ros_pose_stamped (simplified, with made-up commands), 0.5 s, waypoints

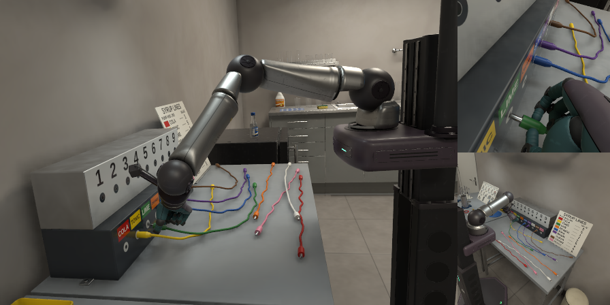R 650 144 37, 43 -7 -90, -16 -99 0, 3, tips 18 34 106, 19 58 108, 7 45 63, -10 42 56, -22 42 51. Base. Camera 397 965 416, 7 -97 -21, -100 -5 -7
pose: {position: {x: 0.6499, y: 0.1441, z: 0.0367}, orientation: {x: 0.971, y: -0.076, z: 0.225, w: 0.016}}
gripper: {position: 0.0026}
thumb: {thumb_x: 0.0178, thumb_y: 0.0338, thumb_z: 0.1059}
index: {index_x: 0.0190, index_y: 0.0578, index_z: 0.1079}
middle: {middle_x: 0.0065, middle_y: 0.0450, middle_z: 0.0630}
ring: {ring_x: -0.0099, ring_y: 0.0424, ring_z: 0.0558}
little: {little_x: -0.0220, little_y: 0.0420, little_z: 0.0506}
base: {forward: 0.0000, left: 0.0000, turn_left: 0.000}

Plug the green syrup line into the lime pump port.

pose: {position: {x: 0.6570, y: 0.1441, z: 0.0455}, orientation: {x: 0.971, y: -0.085, z: 0.224, w: 0.018}}
gripper: {position: 0.0000}
thumb: {thumb_x: 0.0198, thumb_y: 0.0501, thumb_z: 0.0971}
index: {index_x: 0.0217, index_y: 0.0410, index_z: 0.0979}
middle: {middle_x: 0.0065, middle_y: 0.0443, middle_z: 0.0630}
ring: {ring_x: -0.0100, ring_y: 0.0426, ring_z: 0.0557}
little: {little_x: -0.0213, little_y: 0.0412, little_z: 0.0512}
base: {forward: 0.0002, left: 0.0000, turn_left: 0.000}
